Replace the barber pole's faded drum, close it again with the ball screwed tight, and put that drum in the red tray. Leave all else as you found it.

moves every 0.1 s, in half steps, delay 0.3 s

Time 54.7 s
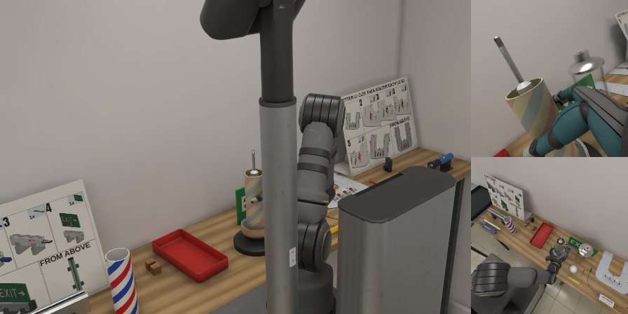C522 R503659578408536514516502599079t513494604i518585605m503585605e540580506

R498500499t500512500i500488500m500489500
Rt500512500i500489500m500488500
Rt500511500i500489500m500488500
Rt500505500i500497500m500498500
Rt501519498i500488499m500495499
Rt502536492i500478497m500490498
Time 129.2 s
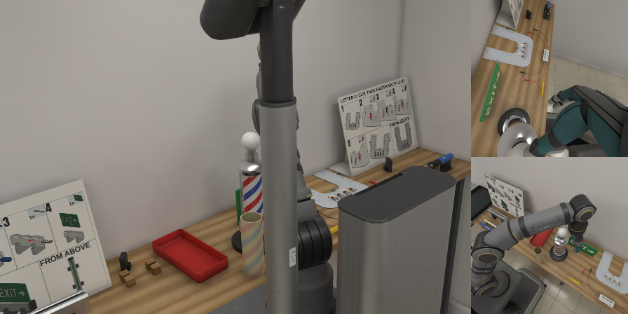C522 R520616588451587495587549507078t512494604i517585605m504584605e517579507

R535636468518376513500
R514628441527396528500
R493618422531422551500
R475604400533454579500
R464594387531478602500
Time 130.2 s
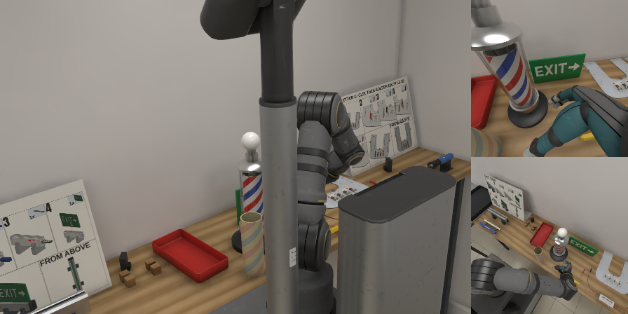C522 R528665565436569466483530594079t512493604i517585606m504585605e541578503

R482514470507500529500
R493502493501500508500
hold
hold
R483504500
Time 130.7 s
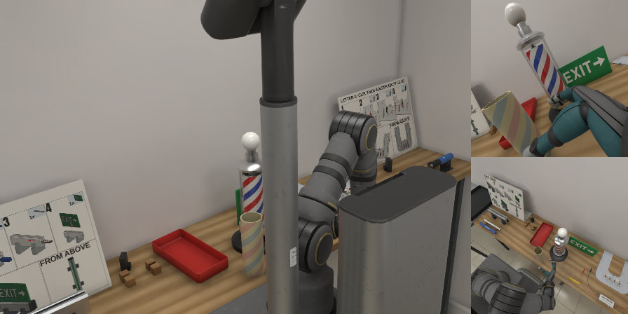C522 R520673547408528473473503596079t512493604i517585606m504585605e558593511

R466506500
R452508496
R448506491
R446508487
R444508486
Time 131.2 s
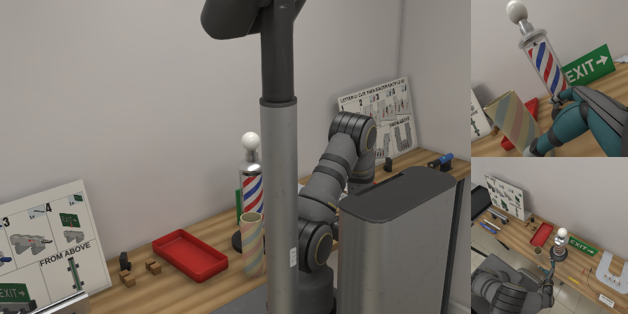C522 R517674546407526473473502596079t512493604i517585606m504585605e557593511

R444510486
R447510485
R462508488
R477504494
hold
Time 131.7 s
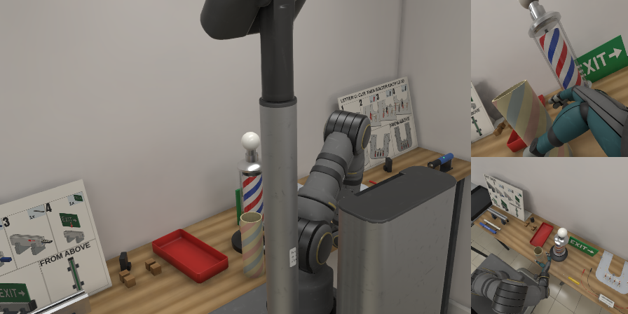C522 R505675543407526474473502596079t512493604i517585606m504585605e555592513

hold
hold
Rt500506500i500495500m500494500
Rt500511500i500490500m500489500
R497500500t500511500i500489500m500488500
Rt500510500i500490500m500488500
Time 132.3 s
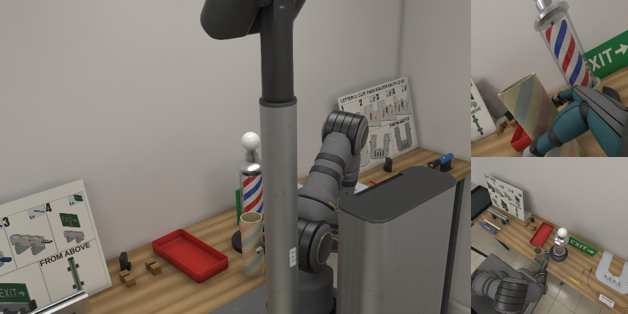C522 R500677542407526473473503596079t512493604i517584606m504585605e554593514

Rt500504500i500496500m500495500
Rt500499500i500497500m499500500
Rt501516499i500493499m500496499
Rt502533494i500482498m500489498
Rt504545487i500474495m501485497
Rt503542487m500484497
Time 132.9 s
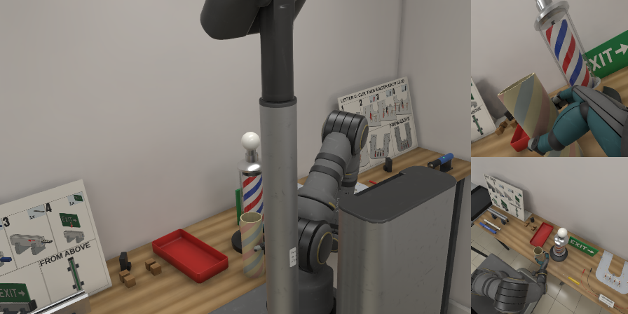C522 R500677542407527473473502596055t513504605i517571606m503572605e554593514

Rt504543486i499471493m500482496
R500498500t504542486
R499482502t503536490i499476495m500484497
R497454500t502530493i500481497m501487498
R481436503505496486500t501522497i500486499m501490499
R455440508514492463500t500516498i500490499m501493499
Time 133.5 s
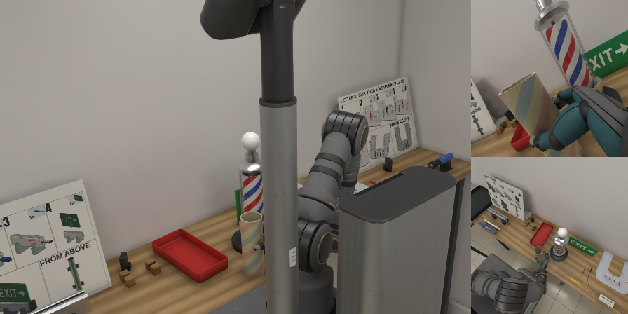C522 R500677542407527473473502596050t513509605i517571605m503571605e554593514

R423458517524486434500t500513499i500493500m500494499
R396476527532484412500t500512499
R379484537533494404500t501519498i500489499m500491499
R374482548525514408500t503532493i499480497m500487497
R391478548516534428500t504544487i499472494m500483496
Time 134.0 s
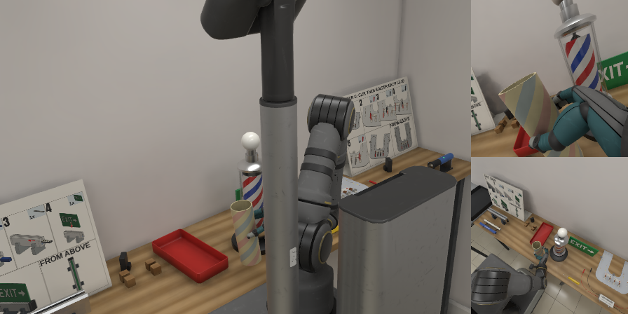C522 R494667543415545472470502595052t512507605i518571605m504571605e542579503

R422478546510542454500t504544486
R451480539506542475500t504544485i500472493m501482495
R466484535503538482500t504541487i500474494m501483496
R469484534500538486500t503535491i500478496m501486497e474504506
R468484536501538484500t502528495i500483498m500488498
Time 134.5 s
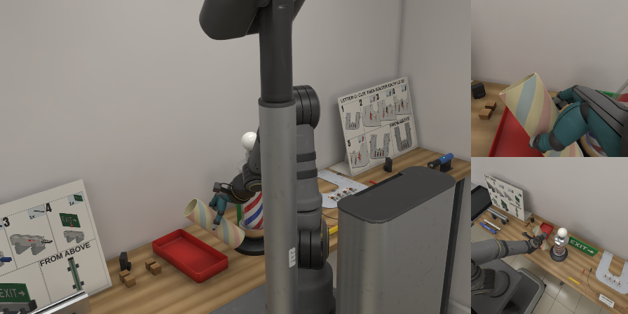C522 R470666553456589489481503598050t512508605i517570605m503570605e523569485

R457484541498552474500t501520498i500488499m500491499
R445484544493572458500t501515499i500492499m500493499
R436490529480584442500t501511499i499494499m500494499
R439500507468586434500t501515499i499493500m500493499
R450520485463578435500t502525496i499486499m500490498
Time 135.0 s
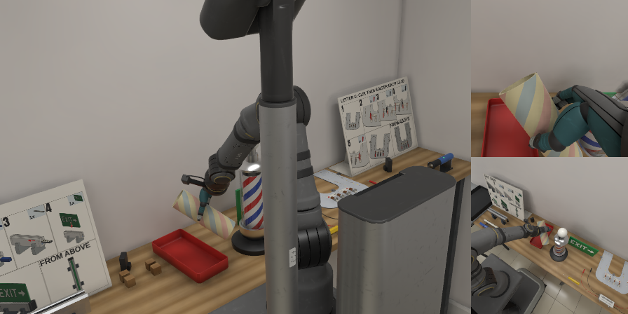C522 R463664562468595501512503599051t512507605i518570606m503571605e518570487

R460540477465568442500t503539490i500476496m501485497
R472560481475546458500t504545485i500472493m501482495
R484574491487524476500i500472493
R496560499496508492500t503542487i499473494m500483496
R500534503t502538489i499476495m500485496
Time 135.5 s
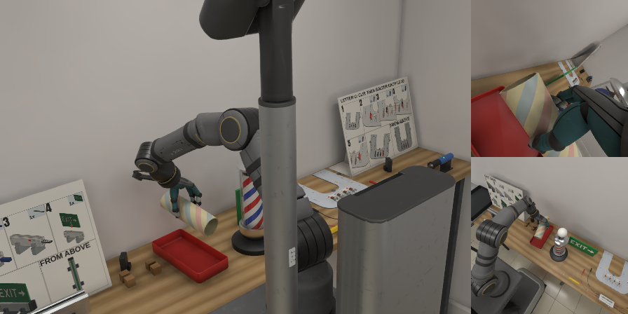C522 R453666564511599487568503574051t513507604i517570605m503570605e496588508

R500510503t501531493i499481497m500487497
Rt500523496i500486498m500490498
Rt500517498i500490499m500492499
Rt500512499i500494500m500494499
R500516500498498499500t500511500i500495500m500495499
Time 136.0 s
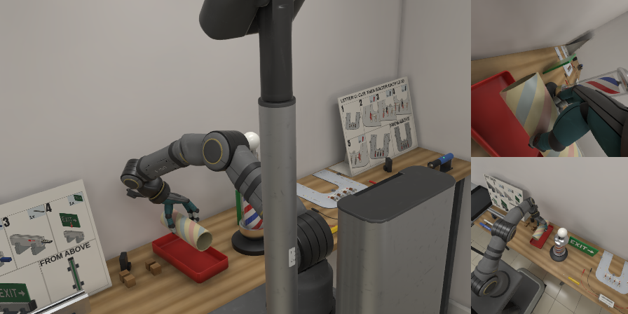C522 R451677562519596479575499566050t513507605i517570605m504570605e488600513

R500540500495498497500t500516499i500492500m500493499
R498558499496496495500t501526496i500485498m500490498
R500560500497498498500t503540489i500476495m500485496
R501556498498498499500t504545485i499472493m500482495
R504554498
